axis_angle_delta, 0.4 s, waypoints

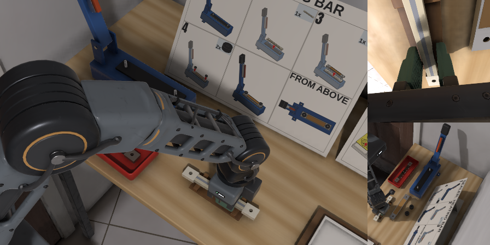R 469 -201 26, 0 0 -100, 99 10 0, 23. Camera 107 -375 815, 45 37 -81, 65 -76 2

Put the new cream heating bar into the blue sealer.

gripper: 0.8
